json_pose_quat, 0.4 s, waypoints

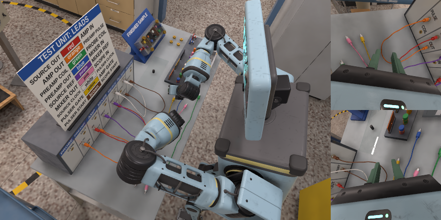R 421 -243 974, 46 -46 -76, -84 -51 -20, 32. L 425 136 976, 45 51 -73, 83 -54 13, 32. Base. Camera 256 506 1895, 14 -55 -82, -92 -38 10
{"right": {"position": [0.421, -0.243, 0.974], "rotation": [0.082, 0.799, -0.490, 0.339], "gripper": 0.032}, "left": {"position": [0.425, 0.136, 0.976], "rotation": [0.119, -0.808, -0.462, -0.345], "gripper": 0.032}, "base": [0.000, 0.000, 0.000]}

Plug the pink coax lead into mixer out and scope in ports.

{"right": {"position": [0.353, -0.248, 0.941], "rotation": [0.245, 0.678, -0.631, 0.288]}, "left": {"position": [0.358, 0.233, 0.941], "rotation": [0.252, -0.683, -0.621, -0.290]}}
